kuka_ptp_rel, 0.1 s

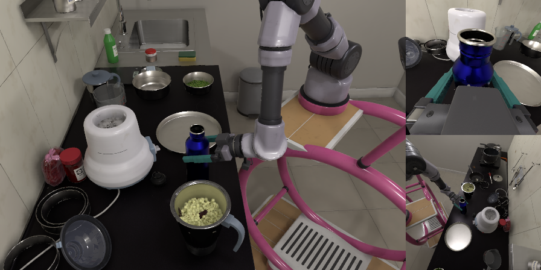R joints -81 45 16 124 -132 89 138, 392 439 154, 86 35 -38, 38 -93 0, 80. Camera -117 950 831, 51 -56 -65, -74 -67 0

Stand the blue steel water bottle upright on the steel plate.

PTP_REL {A1 -0.24, A2 1.33, A3 -0.23, A4 -0.32, A5 -0.62, A6 0.44, A7 0.81}
